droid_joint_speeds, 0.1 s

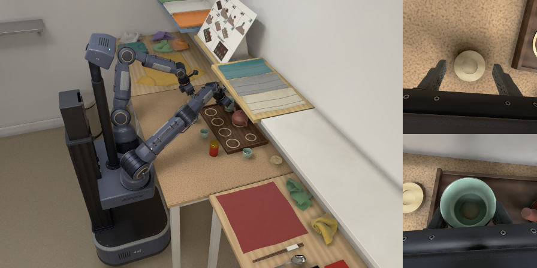R joints -26 70 23 39 -62 55 40, 712 136 838, 63 13 -77, 21 -98 0, 56. L joints -7 14 -8 99 -26 49 18, 509 281 847, 34 4 -94, 14 -99 1, 76. Torso joints 314. Base. Camera -40 -1308 1993, 28 70 -65, 94 -34 3

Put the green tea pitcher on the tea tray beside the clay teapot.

[0.00, -0.01, -0.02, 0.06, -0.01, -0.03, 0.05, 0.53, 0.00, 0.00, 0.00, 0.00, 0.00, 0.00, 0.00, 0.31, -0.001, 0.000, 0.000, 0.00]
